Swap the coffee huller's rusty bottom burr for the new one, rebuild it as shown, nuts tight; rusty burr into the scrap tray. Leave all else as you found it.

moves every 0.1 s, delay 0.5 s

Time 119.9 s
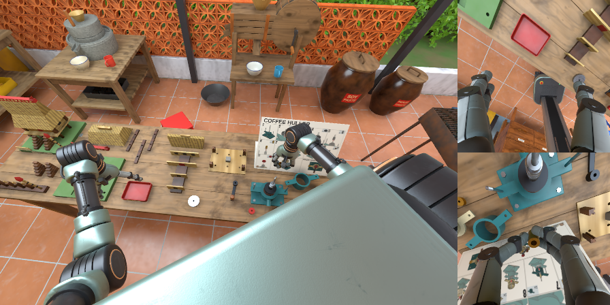C558 R563692353496600502406496534006t500484645i512505646m488511647e592616280 L390666314499600499590502544126t500575645i512426647m488426647e426620244 E474557

R499523499
R499515499
R500508499
R500504499
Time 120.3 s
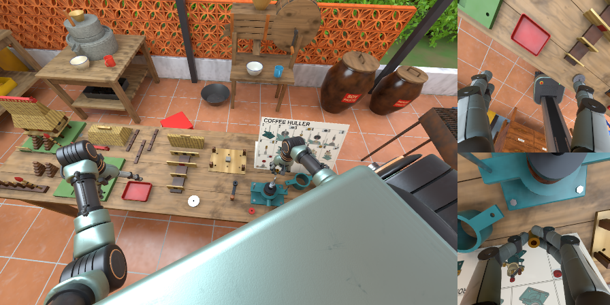C558 R563713354495600502402494521006t500484645i512505646m488511647e581621283 L390666314498600499590502544126t500575645i512426647m488426647e426620244 E474557

R500502498t500506498m500491497
R500502498t500502499i500499500m500497499
Rt500499500i500501500m500501500
Rt500498500i500503500m500502500
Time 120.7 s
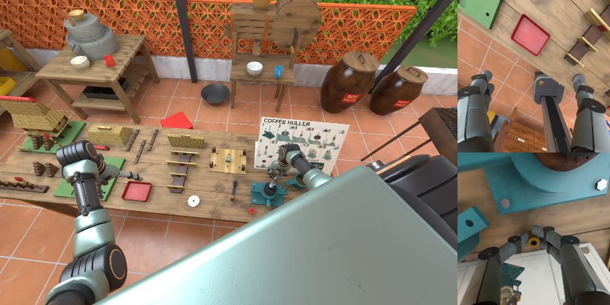C558 R563724354495600502402495521006t500484645i512504646m488511647e573623287 L391666314499600499590502544126t500575645i512426647m488426647e426620244 E474557

Rt500497500i500504500m500503500
Rt500495500i500505500m500504500
Rt500491501i500516501m500512500
R500498498t500494501m500510500
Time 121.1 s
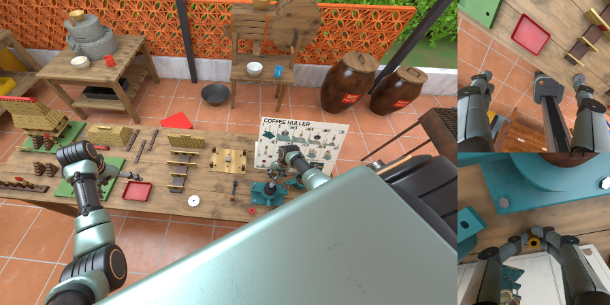C558 R564725355495600503402495521006t500484645i512504646m488511647e573623288 L391666314499600499590502544126t500575645i512426647m488426647e426620245 E474557

Rt500498501m500507500
Ri500506500
Rt500501500
hold
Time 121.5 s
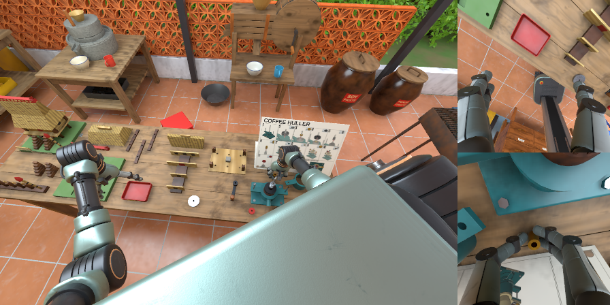C558 R563726354495600502402495521013t500481645i512508646m488514647e572623288 L390666314499600499590502544126t500575645i512426647m488426647e426620244 E474557

hold
hold
R500485499
R501469500
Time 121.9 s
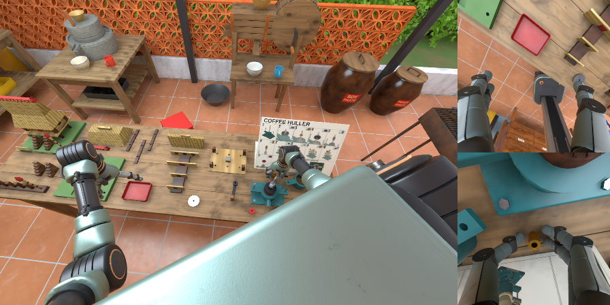C558 R564726354495600502402495521030t500476646i512522647m488523647e572623288 L391666314499600499590502544126t500575645i512426647m488426647e426620244 E474557

R502459499500503500500
R501453497500507499500t500497499i500503500m500503499
R498455494500512499500
R496458490499517499500t500497500
R493464484499519499500m500501500
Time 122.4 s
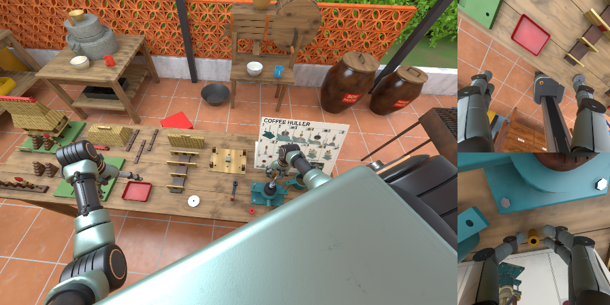C558 R564722354495600502402495521030t500476646i512523646m488523647e574623286 L391666314499600499590502544126t500575645i512426647m488426647e426620244 E474557

R490468479499519499500
R488474472499519499500
R486481467499519498500
R484488465499517499500
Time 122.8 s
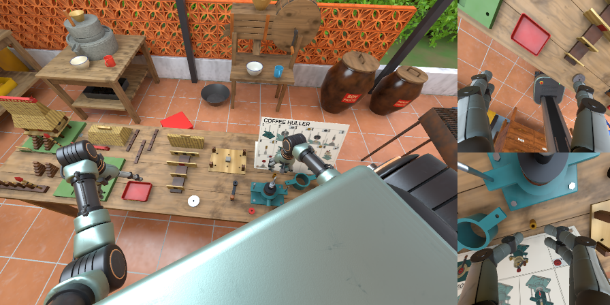C558 R563703353497600503406496534034t500474645i512525646m488525646e585620280 L390666314499600499590502544126t500575645i512426647m488426647e426620244 E474557

R482493467499516499500
R486497476499512499500
R491499485500508499500
R495500492500505500500
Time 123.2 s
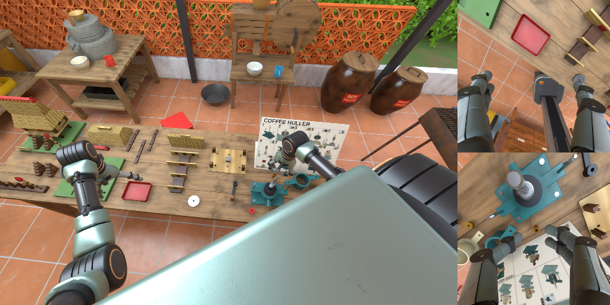C558 R559690342500600503419498559036t500473646i512526646m488526646e594617273 L390666314499600499590502544126t500575645i512426647m488426647e426620244 E474557

R497500496
hold
hold
R498507498
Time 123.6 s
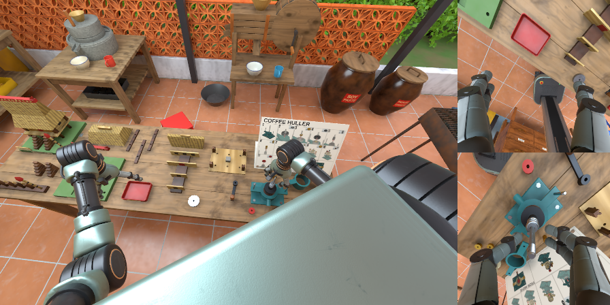C558 R553688330502600502433500574036t500473646i512526646m488526646e593618264 L390666314499600499590502544126t500575645i512426647m488426647e426620245 E474557

R497514497
R498513497
R500508498
R500505499
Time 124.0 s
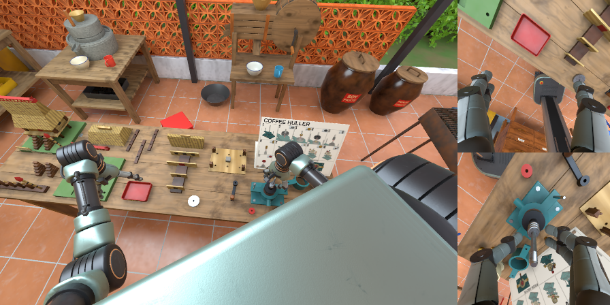C558 R551688329502600502436500577036t500473646i512526646m488526646e592619262 L390666314499600499590502544126t500575645i512426647m488426647e426620244 E474557

R500503499
hold
hold
R500499499t500504500i500496500m500496500
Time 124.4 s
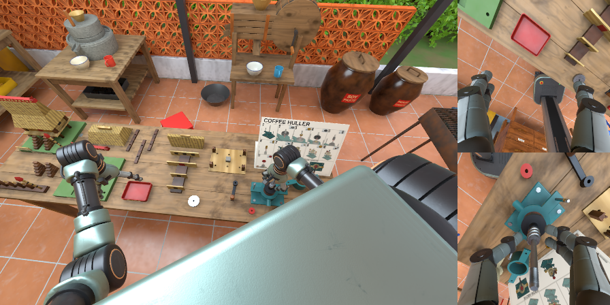C558 R551693328502600502436500576036t500473646i512526646m488526646e589621261 L391666314499600499590502544126t500575645i512426647m488426647e426620244 E474557

Rt500505500i500495500
Rt500505500m500495500
Rt500505500i500495500m500495500
Rt500505500i500495500m500496500
Rt500505500m500496500
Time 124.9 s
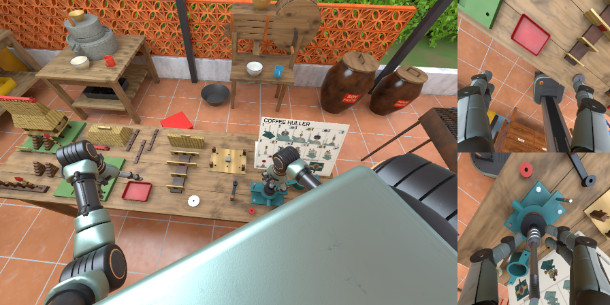C558 R551694328502600502436500576036t500473646i512526646m488526646e588622260 L390666314499600499590502544126t500575645i512426647m488426647e426620244 E474557

Rt500505500i500495500m500495500
Rt500501500i500495500
Rt500499500i500495500m500495500
Ri500495500m500501500
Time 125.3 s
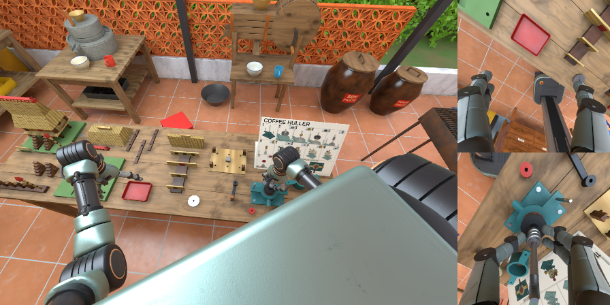C558 R551694328502600502436500576024t500479646i512520646m488520646e588622260 L390666314499600499590502544126t500575645i512426647m488426647e426620244 E474557

Ri500495500m500501500
Ri500495500
Rt500505498i500498499m500496499
Rt500509497i500496498m500492498
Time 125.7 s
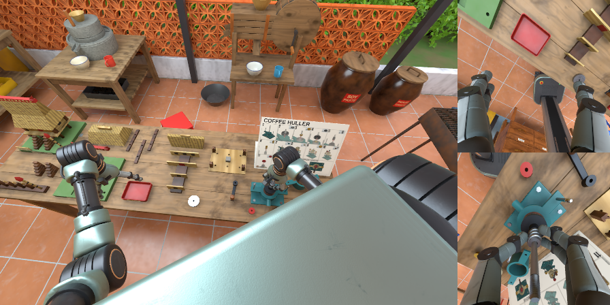C558 R551694328502600502436500576017t500481646i512514647m488517647e588622260 L390666314499600499590502544126t500575645i512426647m488426647e426620245 E474557

Rt500509497
R500498499t500510496i500495497m500492497
R500492499t500511496i500494497m500491497
R499485499
R500477500m500490496
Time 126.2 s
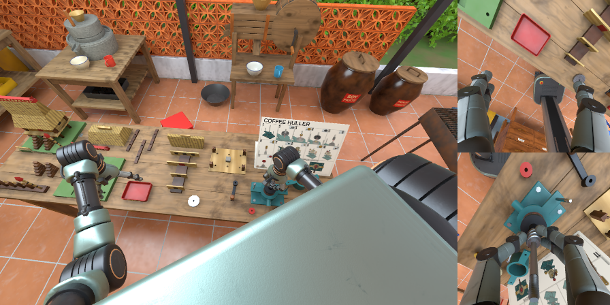C558 R551694328502600502436500576016t500481646i512510647m488517647e588622260 L390666314499600499590502544126t500575645i512426647m488426647e426620244 E474557

R501470500i500496499
R500464500t500512496i500495499m500488496
R499461500t500514494i500494498m500487495
R499462500t500515494i500493497m500486495
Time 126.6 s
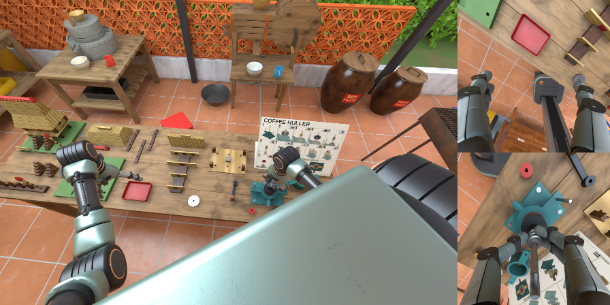C558 R551693328502600502436500576012t500483645i512509645m488516647e589621260 L390666314499600499590502544126t500575645i512426647m488426647e426620244 E474557

R499467501i500494497
R499474501
R500481500i500495498
R500488499
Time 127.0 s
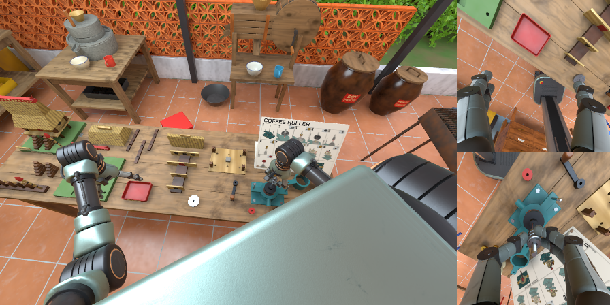C558 R551681328502600502436500576012t500483645i512508645m488516646e595617264 L390666314499600499590502544126t500575645i512426647m488426647e426620245 E474557

R500493498t500510496i500499499m500488495
Ri500498499
R501498498t500512495i500497499m500486495
Rt500513494i500495498m500485494
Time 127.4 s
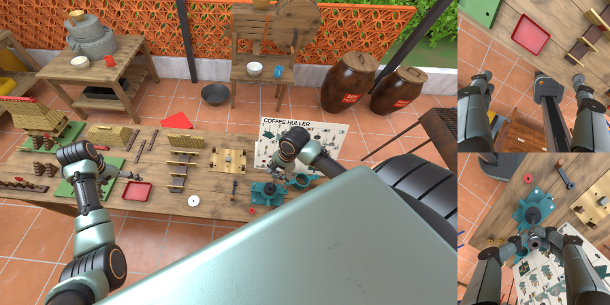C558 R550668329502600502436500576010t500484645i512507645m488516647e602611270 L390666314499600499590502544126t500575645i512426647m488426647e426620244 E474557

Rt500514494i500494498m500484494
R498499499500501500500
R487497498500502500500t500514494m500483493
R476497497500503500500
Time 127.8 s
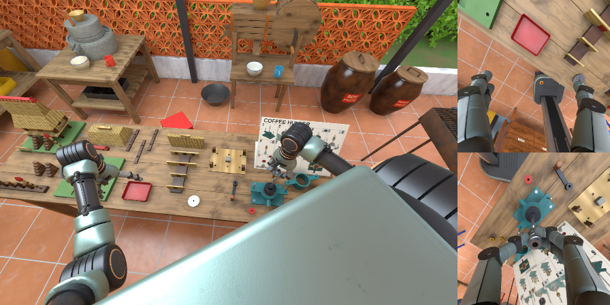C558 R550665328502600502436500576011t500484645i512508645m488516647e604609272 L390666314499600499590502544126t500575645i512426647m488426647e426620244 E474557

R467502497500504499500
R461508498500506499500
R458518499500506500500
R461528499500506500500
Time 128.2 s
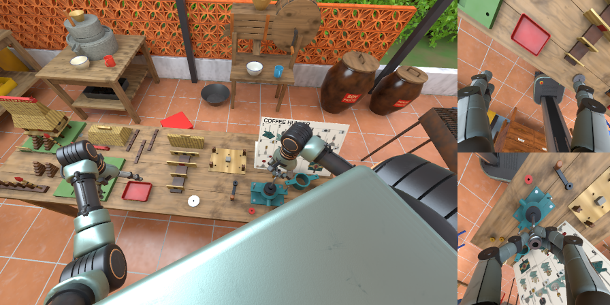C558 R550665328502600502436500577010t500485645i512507645m488516647e604609272 L390666314499600499590502544126t500575645i512426647m488426647e426620244 E474557

R468537498501507500500
R476543498501507500500
R485547497501506500500
R492549496501506500500
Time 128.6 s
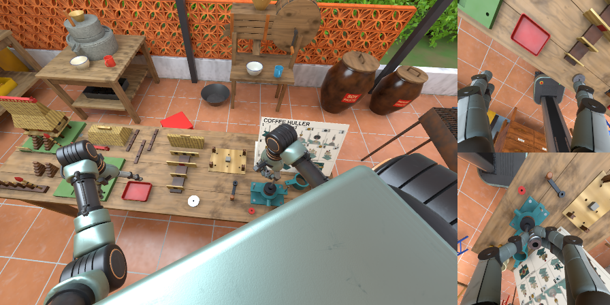C558 R537666328502600501441500581010t500485645i512507645m488516647e580625265 L390666314498600499590502544126t500575645i512426647m488426647e426620244 E474557

R497549497501506500500i500496499
R498549499
R499546499
R502539498500501501500
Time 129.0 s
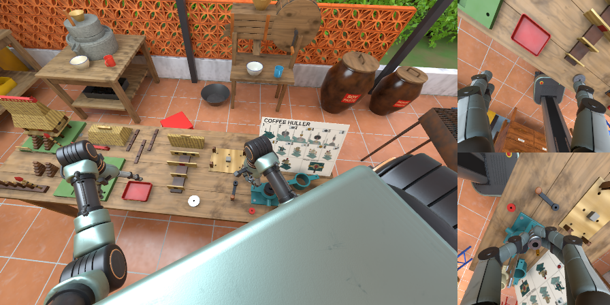C558 R523682328502600501449501586010t500485645i512507645m488516647e558630258 L391666314499600499590502544126t500575645i512426647m488426647e427620244 E474557

R503530498
R502523498
R501515500
R501510500
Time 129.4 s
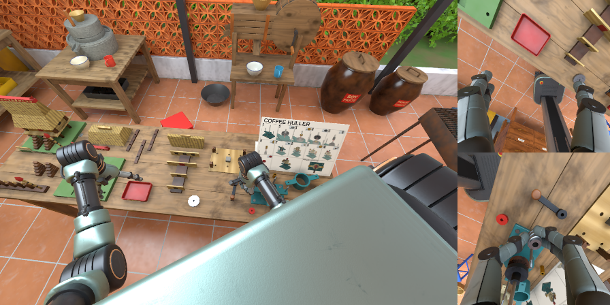C558 R520704327503600501456501590010t500485645i512507645m488516647e552631257 L391666314499600499590502544126t500575645i512426647m488426647e426620244 E474557

R502506500m500482492
R501504500t500513495i500497499m500484493
Rt500506498i500499499m500492497
Rt500499500i500501500m500501500
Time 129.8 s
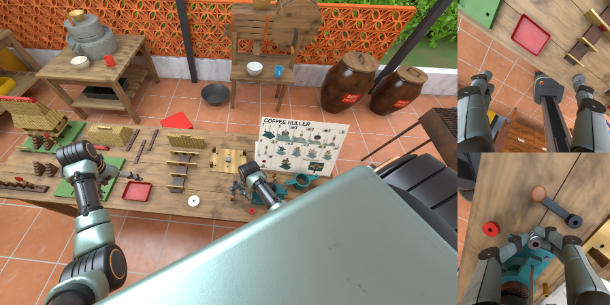C558 R521718326502600500457501590010t500485645i512507646m488516647e551631260 L391666314499600499590502544126t500575645i512426647m488426647e426620244 E474557

Rt500498500i500502500m500502500
Rt500497500i500503500m500503500
Rt500497500i500504500m500503500
Rt500490500i500516501m500509500
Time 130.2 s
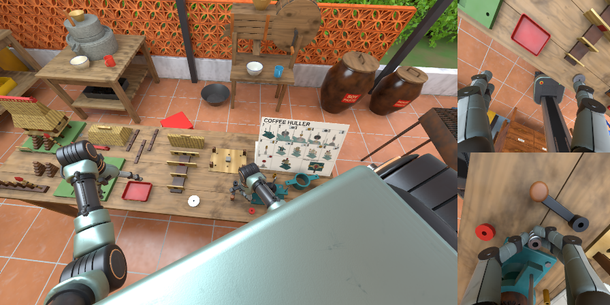C558 R521722327502600501457500590010t500485645i512507646m488516647e551631262 L391666314499600499590502544126t500575645i512426647m488426647e426620244 E474557

Rt500492500i500516501m500507500
hold
hold
hold
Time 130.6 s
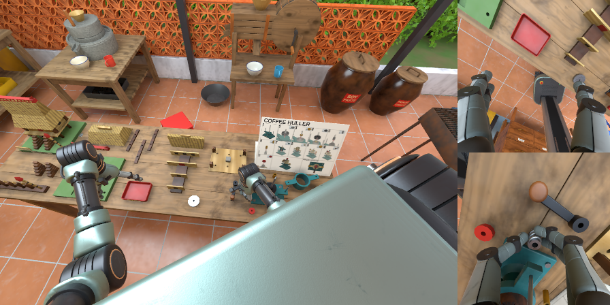C558 R521722327502600501457500590015t500482645i512509645m488519647e551631262 L391666314499600499590502544126t500575645i512426647m488426647e426620244 E474557

hold
hold
hold
R500487499
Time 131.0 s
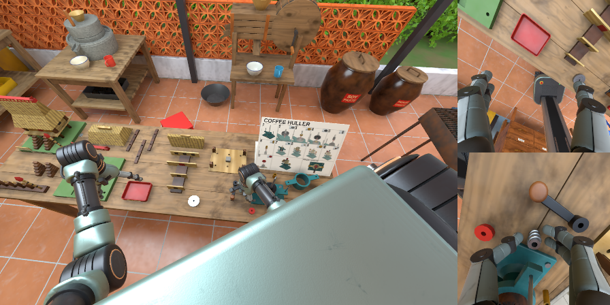C558 R521722327502600501457500590034t500474645i512523646m488526647e551631262 L391666314499600499590502544126t500575645i512426647m488426647e426620244 E474557

R499472500
R499460499
R500454498501499499500
R508449498503497496500
R518451498505495494500t500495500i500505500m500504499
R533460499507493492500t500487500i500513500m500512499
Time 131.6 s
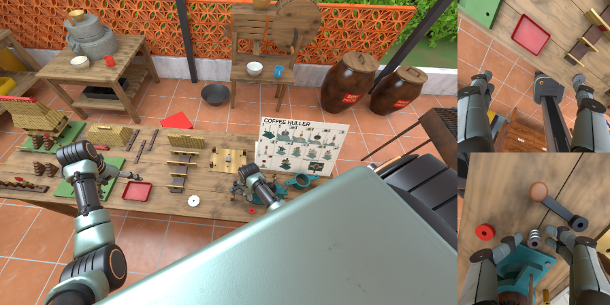C558 R521720327502600501457500590036t500473645i512526646m488526647e551631261 L391666314499600499590502544126t500575645i512426647m488426647e426620244 E474557

R545472499508492491500t500486500i500514500m500514500
R550486499508492490500
R548498500508492491500
R537512499507493492500m500502500
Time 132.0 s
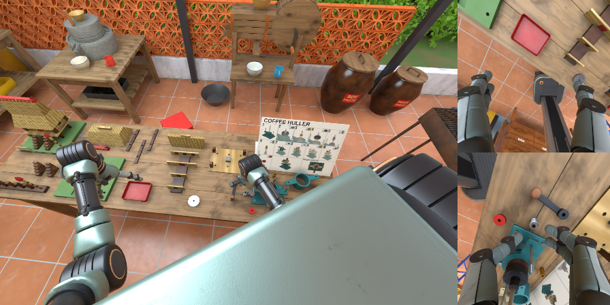C558 R522701327504600503455499589036t500473645i512526646m488526647e553631255 L391666314499600499590502544126t500575645i512426647m488426647e426620244 E474557

R523521498506495493500
R511522498505496495500
R503516499504497497500
R501511500
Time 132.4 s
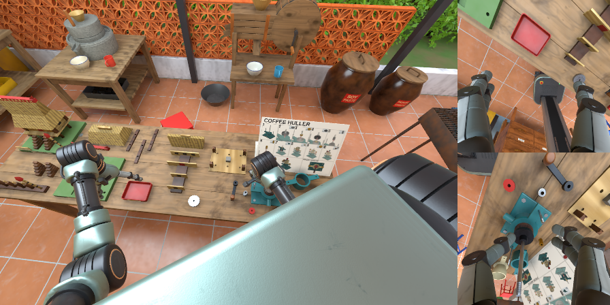C558 R539688327516598516445495583061t500460645i512538647m488539647e567628249 L391666314499600499590502544126t500575645i512426647m488426647e426620245 E474557

R501506500
hold
hold
R500500499
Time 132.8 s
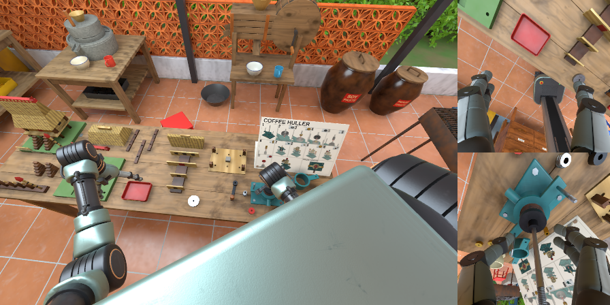C558 R550696327523594526437494578065t500459645i512540646m488540647e573626244 L390666314499600499590502544126t500575645i512426647m488426647e426620245 E474557

hold
R500500499
R501507500
R502515500
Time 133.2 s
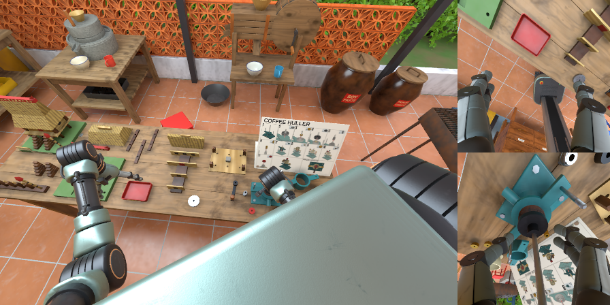C558 R551699328524593528436493577065t500459645i512540646m488540647e572626244 L390666314499600499590502544126t500575645i512426647m488426647e426620245 E474557

R502514500
R502510500
R501506500
R500503500
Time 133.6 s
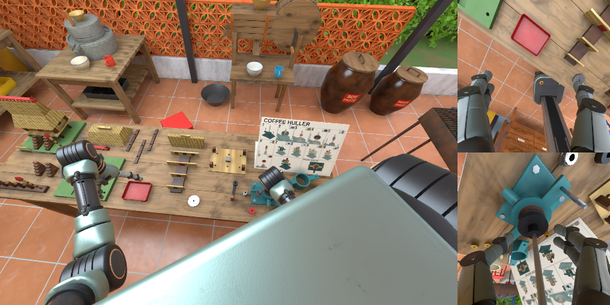C558 R551699328524593528436493577065t500459645i512540646m488540647e572626244 L391666314499600499590502544126t500575645i512426647m488426647e426620245 E474557

R500501499
hold
hold
Rt500504500i500496500m500496500
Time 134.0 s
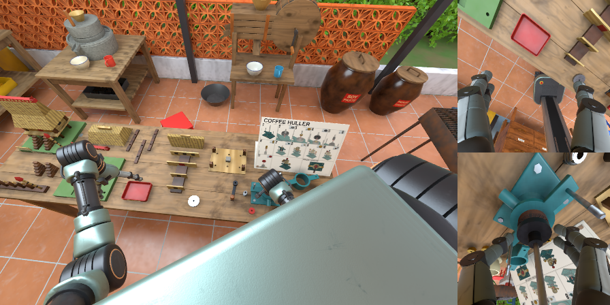C558 R551705328524593528436493577065t500459645i512540646m488540647e571627245 L390666314499600499590502544126t500575645i512426647m488426647e426620244 E474557

Rt500512500i500488500m500488500
Ri500488500m500488500
Rt500507500i500493500m500493500
R500499499500500499500t500506499i500495499m500497499
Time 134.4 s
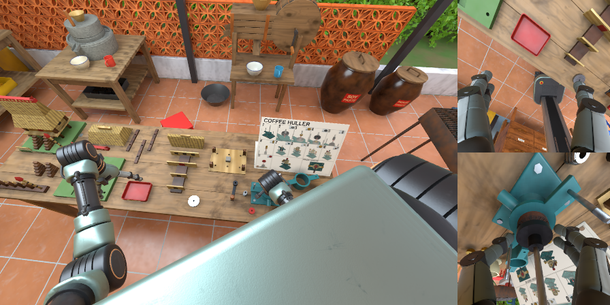C558 R552706328524593528436493577065t500459645i512540646m488540647e571627245 L391666314499600499590502544126t500575645i512426647m488426647e426620245 E474557

Rt500519494i500485496m500487496
Rt500531489i500476493m500478493
Ri500476493
Rt500533488i500472492m500475493
hold
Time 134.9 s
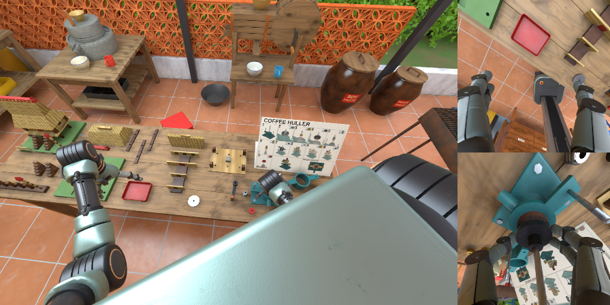C558 R552706328524593528436493577051t500465646i512534647m488533647e571627245 L391666314499600499590502544126t500575645i512426647m488426647e426620244 E474557

Rt500532488
hold
hold
hold
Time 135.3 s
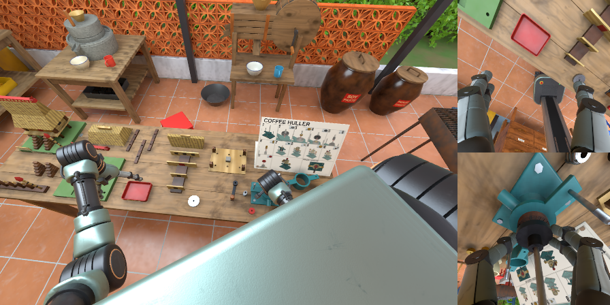C558 R551706328525593528436494577048t500467645i512533646m488532646e570627245 L390666314499600499590502544126t500575645i512426647m488426647e426620244 E474557

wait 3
R499492499
R499486499
R500478499
R500470499
R500462499
R500460498
R501457499
R501457500
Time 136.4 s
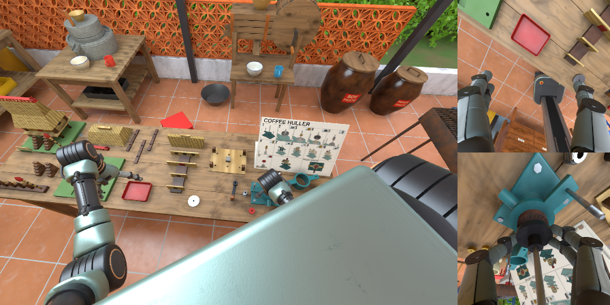C558 R551704328525593528436494577048t500467645i512533646m488532646e571627245 L390666314499600499590502544126t500575645i512426647m488426647e426620244 E474557

R500462499
R500468498
R501478498
R501484499
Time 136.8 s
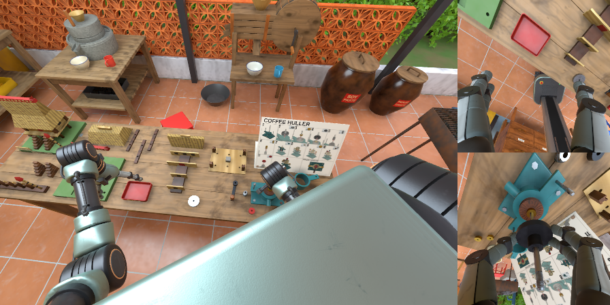C558 R551689328525593528436494577048t500467645i512533646m488532646e575625244 L390666314499600499590502544126t500575645i512426647m488426647e426620244 E474557

R500491500
R499495500
R500497499
hold
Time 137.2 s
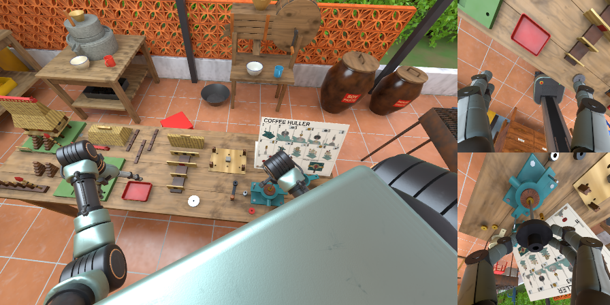C558 R551673328525593528436494577048t500467645i512533646m488532646e580624246 L390666314499600499590502544126t500575645i512426647m488426647e426620244 E474557

R500498499
hold
R501497498
R508491493500499500500
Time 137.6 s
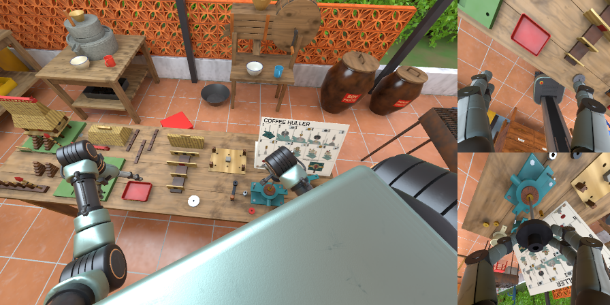C558 R552669328525593528436494577048t500467645i512533646m488532646e581624248 L390666314499600499590502544126t500575645i512426647m488426647e426620244 E474557

R518486487500498500500
R531495479501498500500
R539509473500497500500
R539521470500497501500
R535528472500497501500
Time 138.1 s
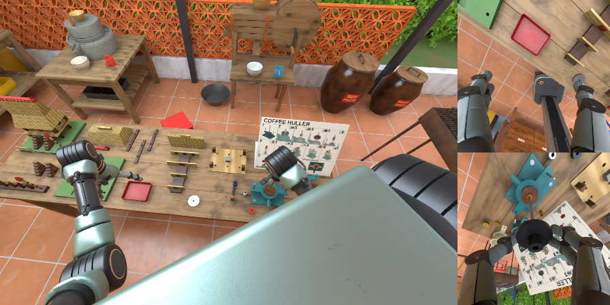C558 R552669328525593528436494577048t500467645i512533646m488532646e582623248 L390666314499600499590502544126t500575645i512426647m488426647e426620244 E474557

R530535474500497500500
R526540477500497500500
R523543480500497500500
R521547482500497500500
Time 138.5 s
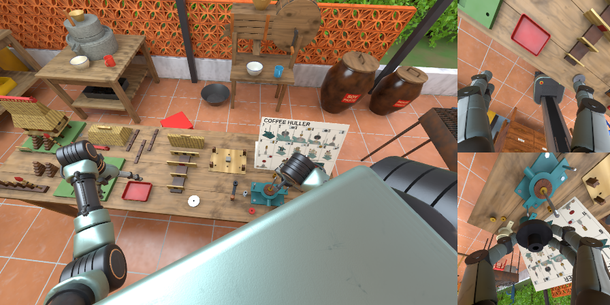C558 R564668320524593529434494575048t500467645i512533646m488532646e606607249 L391666314499600499590502544126t500575645i512426647m488426647e426620244 E474557

R518550484500497500500
R515550488500497500500
R510550492500498500500
R503546495500498500500
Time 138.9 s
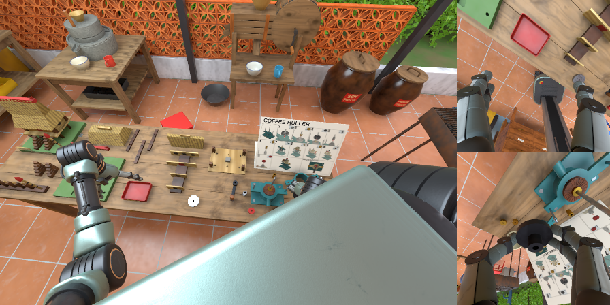C558 R577683310522593530431493572048t500467645i512533646m488532646e616594245 L390666314499600499590502544126t500575645i512426647m488426647e426620244 E474557

R499535497
R499525498
R500515498
R500508498
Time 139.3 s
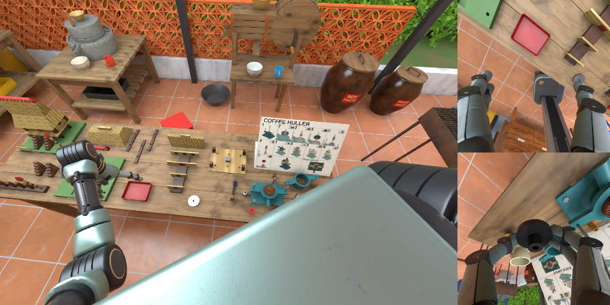C558 R586706304521593531427493568048t500467645i512533646m488532646e606602235 L390666314499600499590502544126t500575645i512426647m488426647e426620245 E474557

R500505498
R501503499t500525493i500479495m500482496
R501502499t500508498i500492499m500493499
R501502499500500500500t500499500i500501500m500501500
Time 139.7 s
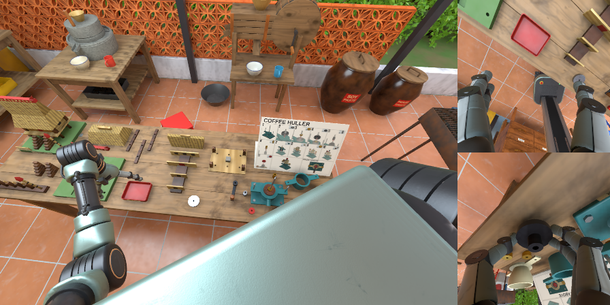C558 R587723303520593531426493567048t500467645i512533646m488532646e596612235 L390666314499600499590502544126t500575645i512426647m488426647e426620245 E474557

Rt500498500i500502500m500502500
Rt500497500i500503500m500503500
Rt500495500i500504500m500503499
Rt500491501i500506500m500506500
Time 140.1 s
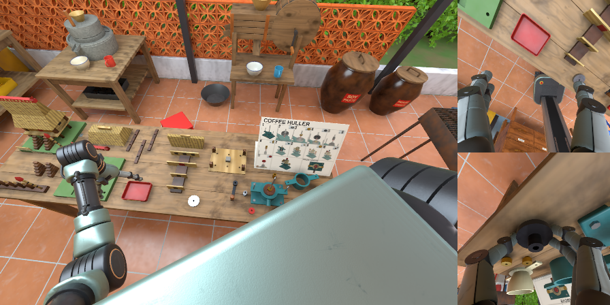C558 R587725303520593531426494567048t500468645i512534646m488532646e594613236 L390666315499600499590502544126t500575645i512426647m488426647e426620245 E474557

Rt500490501i500507500m500505500
Rt500489502i500506501
Rt500489501i500501500
Rt500489502i500498500
